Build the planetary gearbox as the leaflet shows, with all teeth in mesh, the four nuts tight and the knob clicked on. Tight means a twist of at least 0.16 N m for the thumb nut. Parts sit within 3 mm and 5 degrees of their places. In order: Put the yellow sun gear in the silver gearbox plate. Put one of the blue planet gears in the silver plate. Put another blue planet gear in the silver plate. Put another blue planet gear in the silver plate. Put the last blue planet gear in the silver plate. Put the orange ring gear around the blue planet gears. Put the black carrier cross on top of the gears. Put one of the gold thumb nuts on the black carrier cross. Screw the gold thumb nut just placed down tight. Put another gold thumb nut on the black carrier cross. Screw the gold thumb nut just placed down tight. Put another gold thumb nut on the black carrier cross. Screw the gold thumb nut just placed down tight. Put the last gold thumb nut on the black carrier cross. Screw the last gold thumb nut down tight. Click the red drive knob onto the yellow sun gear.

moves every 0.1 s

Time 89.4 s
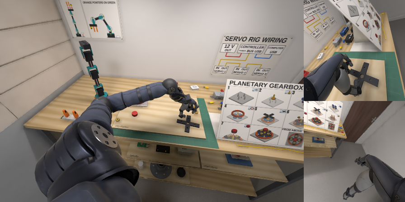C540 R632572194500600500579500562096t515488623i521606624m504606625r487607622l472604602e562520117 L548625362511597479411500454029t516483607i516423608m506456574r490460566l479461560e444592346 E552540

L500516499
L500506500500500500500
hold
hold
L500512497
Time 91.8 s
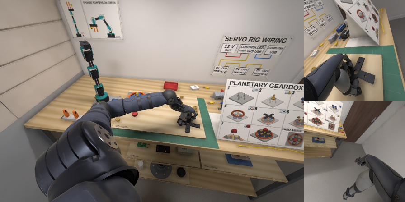C540 R632572194500600500579500562096t515488623i521606624m504606625r487607622l472604602e563521117 L549636359512597479411501454029t516483607i516422609m506456574r490460566l479461560e443597344 E552540

L502503497
L502506498
L501509499
L500510499i499497502
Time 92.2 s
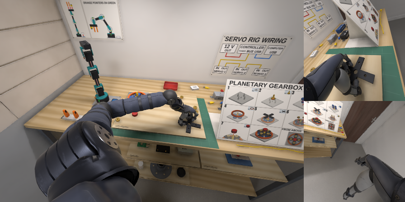C540 R632572195500600500579500562096t515488623i521606624m504606625r487607622l472604602e563521117 L550636359512597479411501454030t516483607i516421609m506456574r490460566l479461560e444597344 E552540

hold
L500507500499500501500i500499500
Li500501499
hold
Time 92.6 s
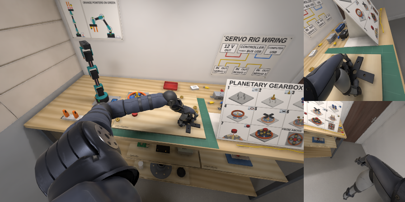C540 R632572194500600500579500562096t515488623i521606624m504606625r487607622l472604602e562521117 L550637359512597479411501454030t516483607i516420609m506456574r490460566l479461560e444598343 E552540

Lt500496500i500504499
R500500501 Lt501495500i501505500
L499502500i501505500
Lt501496500i501505500
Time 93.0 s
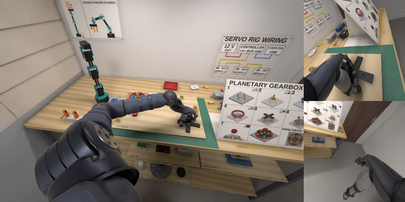C540 R632572195500600500579500562096t515488623i521606624m504606625r487607622l472604602e562520117 L550637359511597478411500454024t517479607i517425608m506456574r490460566l479461560e444598343 E552540

R500500500 Lt500498500i500505500
Lt499501499i500501499
Lt499499499i500503499m500500498r500500498l500500498
Lm500500497r500500497l501500497
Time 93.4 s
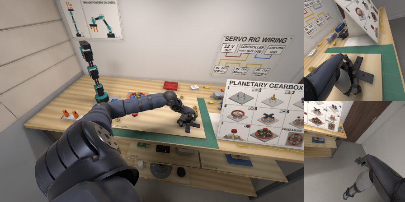C540 R632572194500600500579500562096t515488623i521606624m504606625r487607622l472604602e562521117 L549638359511597478411500454023t517480606i516426607m506456573r490460565l478461559e444598343 E552540

L499497500t500497500m500500497
L499493500i500504500m500500497r500500497l501499497
L500490500m500500497r500500497
L501488500i500503499m500500497l500500498
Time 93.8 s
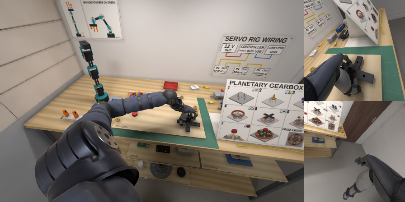C540 R632572194500600500579500562096t515488623i521606624m504606625r487607622l472604602e562520117 L549635359511597478411500454023t516480607i516427608m506456569r490460561l479460555e444597343 E552540

L501481501m500500497r500499498l500500499
L499473501m500500499
L494463504
L487458509500499500500
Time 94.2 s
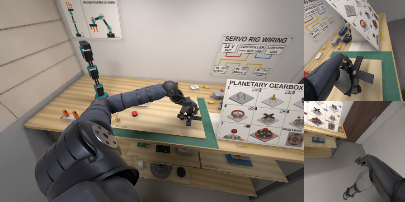C540 R632572194500600500579500562096t515488623i521606624m504606625r487607622l472604602e562520117 L548625359511597478411500454023t516479607i517427608m506456567r490459560l479460554e444593346 E552540

L472468519500497500500
L457484529500496500500e462462499
L449494536500496500500
L448497539500496500500
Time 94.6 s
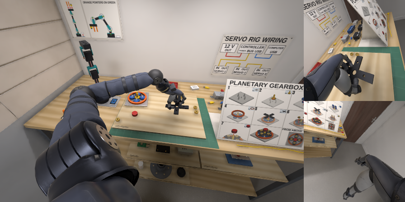C540 R632571194500600500579500562096t515488623i521606624m504606625r487607622l472604602e562521117 L530615373512597479414500449023t516479607i517427608m506456568r490459560l479460554e430578345 E552540

L448499538499495500500
L450500536499495500500e478417491
L451499536500495501500e490429491
L450499538501494500500
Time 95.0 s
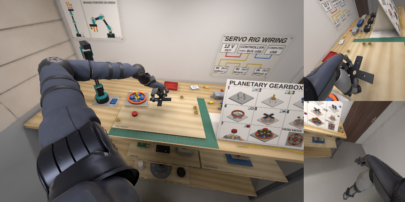C540 R632572194500600500579500562096t515488623i521606624m504606625r487607622l472604602e562521117 L508615389513597480418500443023t516479607i517427607m506456568r490459560l479460554e420548342 E552540

L448500538500495500500
L447501537500495500500i500502500
L449501535500496500500
L451501533500496501500t501498499
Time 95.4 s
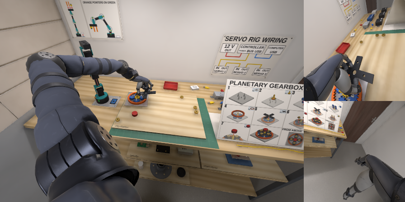C540 R632572194500600500579500562096t515488623i521606624m504606625r487607622l472604602e562521117 L487616404515597481422500437022t516479607i516427608m506456568r490459560l479460554e417543338 E552540

L458502529500497501500r500500501
L466503524
L477509516500499500500
L487513509
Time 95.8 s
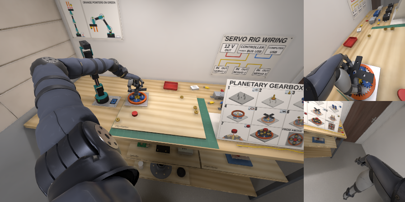C540 R632572194500600500579500562096t515488623i521606624m504606625r487607622l472604602e562521117 L474618413516597482424500435022t517479606i516427608m506456568r490459561l479460555e417547339 E552540

L495511503
hold
hold
hold
hold
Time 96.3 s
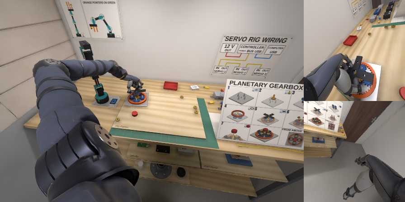C540 R632572194500600500579500562096t515488623i521606624m504606625r487607622l472604602e562521117 L473620414516597482424500435022t517479606i516427608m506456568r490459561l479460555e417549340 E552540

L501500500503501503500
L501500500506501506500
L501500499508501507500
L501501499508501506500
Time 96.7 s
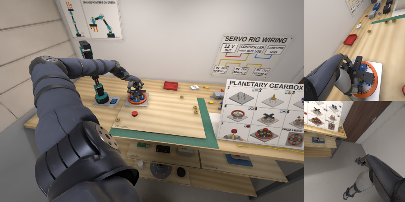C540 R632572194500600500579500562096t515488623i521606624m504606625r487607622l472604602e562520117 L473620414509599489423499436022t517479606i516427608m506456568r490459561l479460555e416546339 E552540

L501507499505501504500
L500512500
L500515501
L500513501
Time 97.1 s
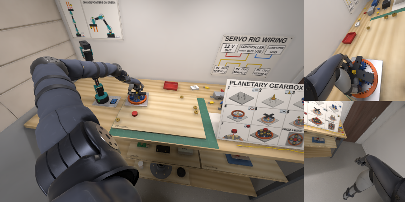C540 R632572194500600500579500562096t515488623i521606624m504606625r487607622l472604602e562520117 L473625414505600493422499437022t517479606i516427608m506456568r490459561l479460555e417547339 E552540

L500507500
hold
hold
L500501500
L500502500500499500500
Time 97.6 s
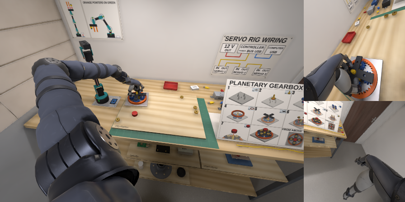C540 R632572194500600500579500562096t515488623i521606624m504606625r487607622l472604602e562521117 L473627414505600493423500437022t517479606i516427608m506456568r490459561l479460555e417548340 E552540

L500503500
L500502500
L500503500
L500504500
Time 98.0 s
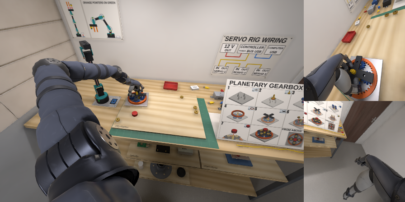C540 R632572194500600500579500562096t515488623i521606624m504606625r487607622l472604602e562521117 L473628414505600493423500436022t517479606i516427608m506456568r490459561l479460555e417549340 E552540

L500503500
hold
hold
L500502500
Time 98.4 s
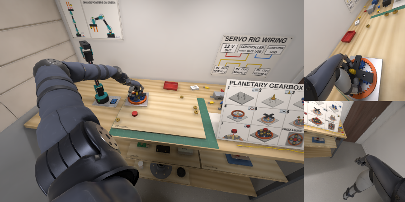C540 R632572194500600500579500562096t515488623i521606624m504606625r487607622l472604602e562521117 L473628414505600493423500436023t517479606i516427608m506456568r490459561l479460555e417549340 E552540

L499505500
L499506500
L499505500
L500504500
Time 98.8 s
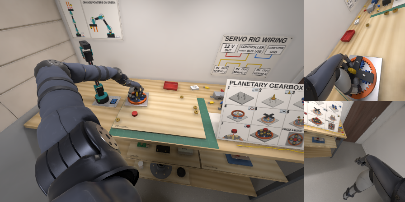C540 R632572194500600500579500562096t515488623i521606624m504606625r487607622l472604602e562521117 L473630414505600493423500436022t517479606i516427608m506456568r490459561l479460555e417550340 E552540

L500504500t499498500
L500503500i501503499
Lr500499499
hold
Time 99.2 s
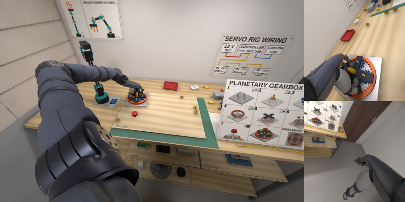C540 R632572194500600500579500562096t515488623i521606624m504606625r487607622l472604602e562521117 L473631414505600493423500436022t517479606i517427608m506456568r490459561l479460555e417550340 E552540

Lt499497500i500504499m500500499l500500499
Lt499498500i500503499
Lt500499500i500501500
Lt500501500i500499500m500500501l500500501
Lt500502500i500498500m500500501
Lt498504500i500496500
Lt498504501i500495500
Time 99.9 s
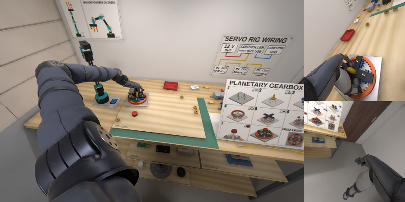C540 R632572194500600500579500562096t515488623i521606624m504606625r487607622l472604602e562520117 L473632414505600493423499436026t516481606i516425608m506456568r490458560l478460555e417550340 E552540

Lt500503501
Lt501502500
Lt501501500m500500502r500500502l500500501
Lm500500504r500502503l501501503
L500498500m500500505r500501504l501501504
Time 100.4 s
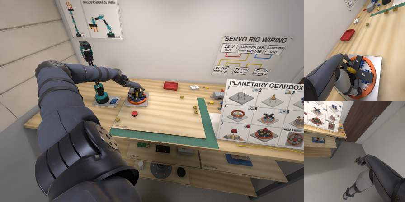C540 R632572194500600500579500562096t515488623i521606624m504606625r487607622l472604602e562521117 L473632414505600493423499436031t516484607i516421608m506456570r490459562l478460556e417550340 E552540

L500490500m500500504r500501503
L501479500
L501467499r500500502l500500501
L500460497m500500501e497476493
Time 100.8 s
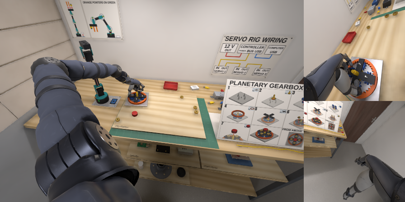C540 R632572194500600500579500562096t515488623i521606624m504606625r487607622l472604602e562521117 L473624414505600493423500436031t516485607i516421608m506456573r490460565l479461559e416546339 E552540

L495462489e495468488
L490469479
L487481474i499501500
L487493474
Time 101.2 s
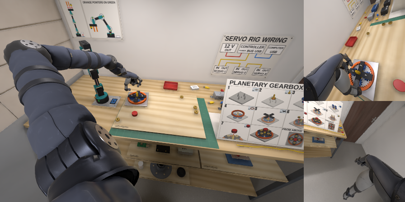C540 R632571194500600500579500562096t515488623i521606624m504606625r487607622l472604602e562520117 L470610407505600494423500436031t516485607i516421608m506456574r490460566l479461559e413532332 E552540

L492500484
L497501495
hold
hold
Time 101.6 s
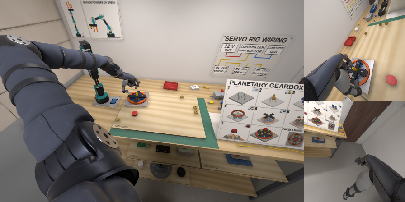C540 R632571194500600500579500562096t515488623i521606624m504606625r487607622l472604602e562520117 L467610403505600493423500436030t516485607i516422608m506456574r490460566l479461559e411530329 E552540

hold
Lt500501504i499497505
Lt501508512i498488514
Lt501517516i499479516
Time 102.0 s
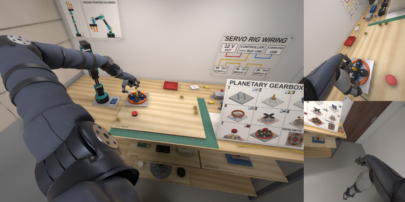C540 R632571194500600500579500562096t515488623i521606624m504606625r487607622l472604602e562520117 L468610403505600493423500436035t517487612i514417615m506456574r490460566l479461559e411530329 E552540

Lt496524511i500478509
Lt499519504i502487502
Lt499509500i501495499
Lt501504499
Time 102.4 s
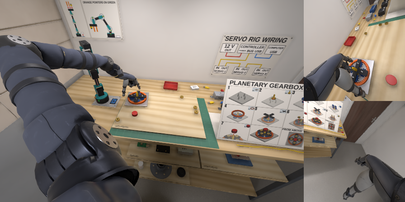C540 R632571194500600500579500562096t515488623i521606624m504606625r487607622l472604602e562520117 L468610403505600493423499436070t515511623i515395624m506456574r490460566l479461559e411530329 E552540

hold
Li500499500
hold
hold
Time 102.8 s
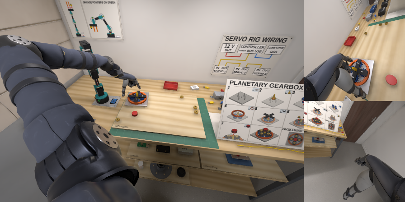C540 R632571194500600500579500562096t515488623i521606624m504606625r487607622l472604602e562520117 L468610403505600493423499436072t515512623i515394624m506456574r490460566l479461559e411530329 E552540

hold
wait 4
L495500491500497500500t500496501i500502500
L490500481500494501500t500484502i500510502e492487484
L485500471501489501500t500483501i500512501e492475475
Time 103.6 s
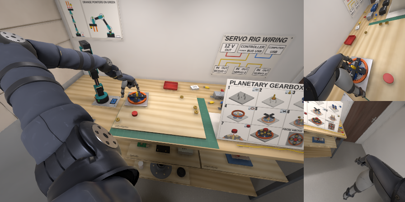C540 R632571194500600500579500562096t515488623i521606624m504606625r487607622l472604602e562520117 L465611399505600493426499433065t516507624i515398624m506456574r490460566l479461559e410527325 E552540

L482501464502485502500t500486501i500515501e499463472
L478502456502480503500t500489500i500513500e510451469
L477501451502477503500t499486500i500513500
L477502450502476503500t500487500i500512500
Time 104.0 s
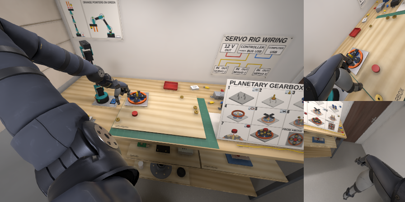C540 R632571194500600500579500562096t515488623i521606624m504606625r487607622l472604602e562521117 L458611384503600497443499418041t516491625i515414625m506456574r490460566l479461559e414508313 E552540

L479506454501478503500t500490500i500512500
L485516466501483502500t500498500i500504500m500500499
L490525480501489501500i500502500m500500501
L495528491500494501500t500501500i500502500m500500501
